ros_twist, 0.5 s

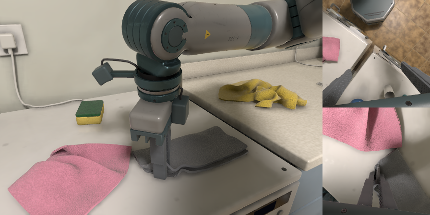R 380 -405 16, 0 -14 -99, 1 -99 14, 12. L 593 -36 288, 0 0 -100, 0 100 0, 128. Camera 279 -72 307, 27 -86 -42, -95 -30 1

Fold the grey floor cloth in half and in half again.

right_twist: {linear: {x: -0.012, y: -0.030, z: 0.034}, angular: {x: 0.02, y: -0.02, z: -0.17}}
right_gripper: {position: 0.006}
left_twist: {linear: {x: 0.000, y: -0.001, z: 0.000}, angular: {x: 0.00, y: 0.00, z: 0.00}}
left_gripper: {position: 0.128}
